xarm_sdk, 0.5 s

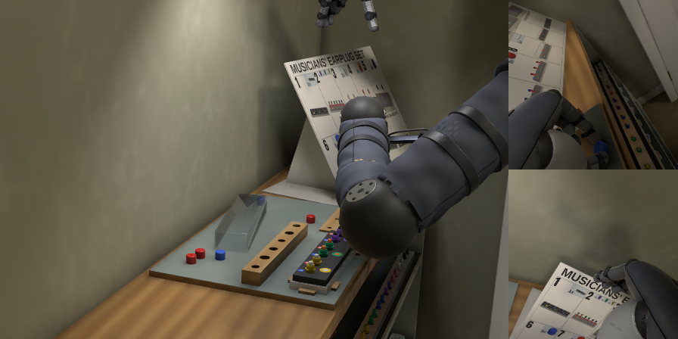R 550 46 344, 0 0 -100, 100 0 0, 96, tips 15 -12 123, 21 106 124, 4 106 125, -13 107 122, -28 104 102. L 404 126 27, 2 -5 -100, -40 91 -5, 4, tips 15 -33 124, 16 -59 125, 6 -44 69, -9 -40 61, -20 -39 55. Camera -274 1198 446, 65 -71 -27, -74 -68 3
right.set_servo_cartesian([550.5, 46.3, 344.2, -180.0, 0.0, 90.0])
right.set_gripper_position(850)
right.move_thumb(14.9, -12.0, 123.1)
right.move_index(21.1, 105.6, 124.2)
right.move_middle(3.9, 106.2, 125.3)
right.move_ring(-12.6, 106.7, 121.6)
right.move_little(-28.2, 104.3, 102.2)
left.set_servo_cartesian([404.3, 126.0, 27.2, -177.2, -0.2, -156.3])
left.set_gripper_position(33)
left.move_thumb(15.2, -32.8, 124.1)
left.move_index(15.7, -58.7, 125.5)
left.move_middle(5.9, -44.4, 69.2)
left.move_ring(-9.4, -40.1, 60.6)
left.move_little(-20.4, -39.2, 54.8)

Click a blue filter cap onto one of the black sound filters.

right.set_servo_cartesian([550.5, 46.5, 344.2, -180.0, 0.0, 90.0])
left.set_servo_cartesian([402.3, 132.6, 48.0, -177.2, -0.2, -156.3])
left.set_gripper_position(3)
left.move_thumb(16.0, -41.2, 121.8)
left.move_index(16.7, -51.4, 123.3)
left.move_middle(5.9, -44.4, 65.8)
left.move_ring(-10.3, -41.0, 57.4)
left.move_little(-20.4, -39.3, 52.1)
